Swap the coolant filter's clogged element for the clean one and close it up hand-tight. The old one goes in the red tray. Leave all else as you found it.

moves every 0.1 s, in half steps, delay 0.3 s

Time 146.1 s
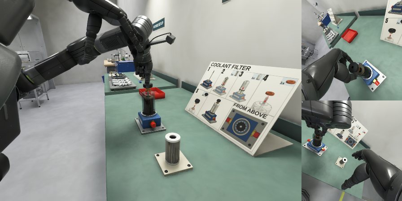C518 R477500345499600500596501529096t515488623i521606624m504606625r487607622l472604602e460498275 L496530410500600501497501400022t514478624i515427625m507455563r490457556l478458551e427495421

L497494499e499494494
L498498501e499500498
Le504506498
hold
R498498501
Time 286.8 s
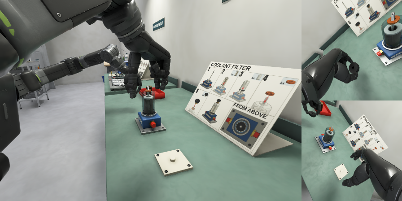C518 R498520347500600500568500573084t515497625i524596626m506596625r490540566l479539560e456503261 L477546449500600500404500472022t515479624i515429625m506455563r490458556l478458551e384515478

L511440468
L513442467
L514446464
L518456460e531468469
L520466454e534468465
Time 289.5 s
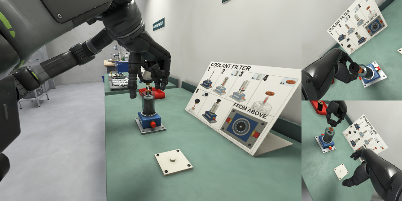C518 R498520347500600500568500573084t515497625i524596626m506596625r490540566l479539560e456504261 L497525410500600500404500472022t515479624i515429625m506455563r490458556l478458551e413498451

hold
L495498498
L495500498
L496502497
L497502499
L497502499
hold
L497502499
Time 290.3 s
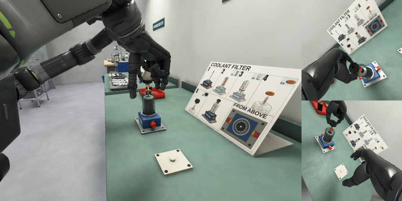C518 R498520347500600500568500573084t515497625i524596626m506596625r490540566l479539560e456504261 L497525410500600500404500472022t515479624i515429625m506455563r490458556l478458551e413498451

L497502499
L496504500
L496502502
L496502502
L496502502
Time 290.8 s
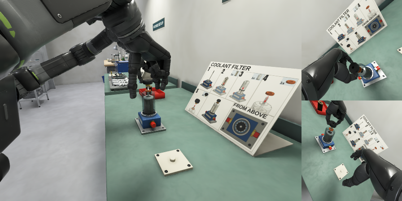C518 R498520347500600500568500573084t515497625i524596626m506596625r490540566l479539560e456504261 L497526410500600500404500472022t515479624i515429625m506455563r490458556l478458551e413499451

L496504502
L496506502
L496504502
L496502500
L497502499
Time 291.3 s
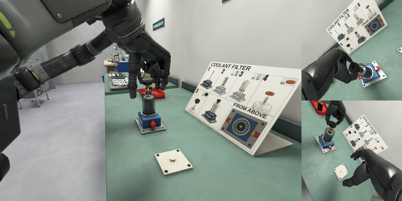C518 R498520347500600500568500573084t515497625i524596626m506596625r490540566l479539560e456504261 L496527410500600500404500472022t515479624i515429625m506455563r490458556l478458551e413499452

L497502499
L498502501
L496502502
L496502502
L497502499
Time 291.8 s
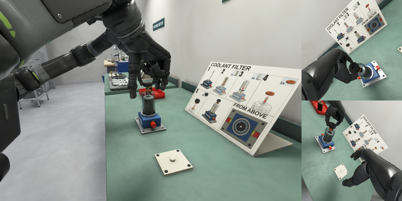C518 R498520347500600500568500573084t515497625i524596626m506596625r490540566l479539560e456504261 L496529410500600500404500472022t516479624i515429625m506455563r490458556l478458551e413500452

L497502499t500486498i502515497r500499500
L496496502
L496496502
hold
hold
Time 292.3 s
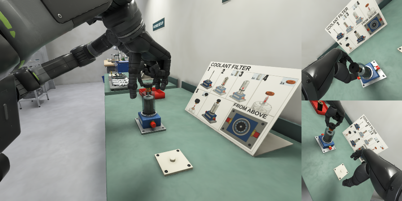C518 R498520346500600500568500573084t515497625i524596626m506596625r490540566l479539560e456504261 L497530410500600500404500472022t516479624i515428625m506455563r490458556l478458551e413501453

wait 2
Lt501494499i501506499m500500501r500500501l500500501
Lt500504500i500496500m500500502r500501502
Lt500505500i500495500m500500503r500501503l500501502
Lt500504500i499496500m500500503l501501502
Lt501502500i498498500r500500502l501501502
Lt502501500m500500502
Lt502499500i499502500r500500502l500500501
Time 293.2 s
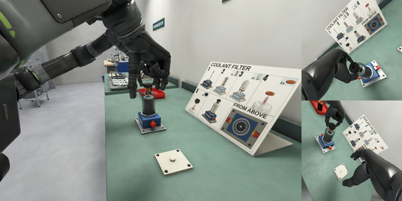C518 R498520347500600500568500573084t515497625i524596626m506596625r490540566l479539560e456504261 L496529410500600500404500472026t516481625i516425626m506455565r490458558l478458552e413501453

Lt501494500i500506500m500500502l500500501
Lt500487499i501513499
Lt500484498i502516498
Lt497486497l500500501
Lt496486497i503515497m500500501r500500501
Lt495486497i505515496
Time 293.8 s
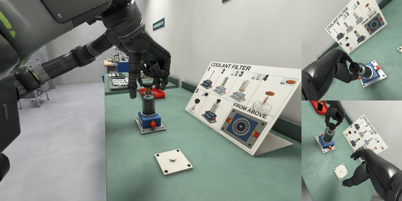C518 R498520347500600500568500573084t515497625i524596626m506596625r490540566l479539560e456504261 L496529410500600500404500472024t518480625i514427626m506456568r490458561l478459555e413501453

Lt494485497i506515496
Lt493484497i507516496
Lt494482498i506517497
Lt495481498i505517496
Lt497481498i502518496
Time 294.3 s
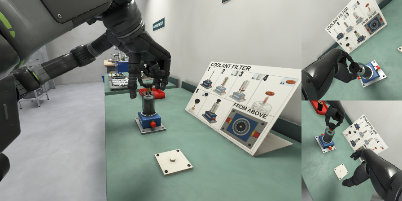C518 R498520347500600500568500573084t515497625i524596626m506596625r490540566l479539560e456504261 L496529410500600500404500472022t512478625i520428626m506456569r490458562l478459556e413501453

Lt500481498i499517496
Lt495497500i503503500
Lt495501500i504499500
Lt497502500m500500501
Lt502505500i498495500
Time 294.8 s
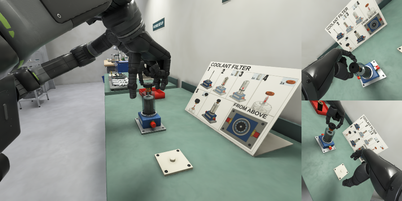C518 R498520346500600500568500573084t515497625i524596626m506596625r490540566l479539560e456504261 L496529410500600500404500472013t498472624i533434625m506456569r490458562l478459556e413501452

Lt511508500i489492500
Lt519509500i482491500
Lt520507500i482494500
Lt513500499i489501499
Lt506491499i496510499
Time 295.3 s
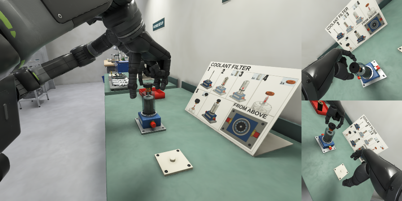C518 R498520347500600500568500573084t515497625i524596626m506596625r490540566l479539560e456504261 L496529410500600500404500472022t502478625i529427626m506456570r490458562l478459556e413501453

Lt501485498i500516498
Lt497486498i502515498
hold
Lt496487497i504514497
Lt495486497i505515497
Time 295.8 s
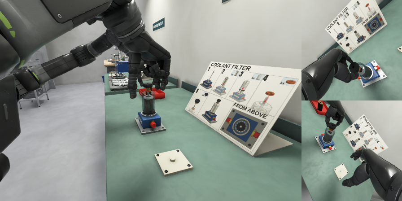C518 R498520347500600500568500573084t515497625i524596626m506596625r490540566l479539560e456504261 L496529410500600500404500472022t518479625i514428625m506456570r490458562l478459556e413501453

Lt493485497i506515496
Lt493483498i506516497
Lt494482498i505517496
Lt497481498i504517496
Lt499481498i501517496
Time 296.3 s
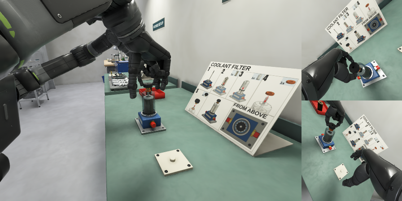C518 R498520346500600500568500573084t515497625i524596626m506596625r490540566l479539560e456504261 L497529410500600500404500472021t510478624i521429626m506456570r490458562l478459556e413501453

Lt495496500i504504500
Lt495500500i504501500
Lt495502500i504498500
Lt499504500i500496500
Lt508507500i493492500
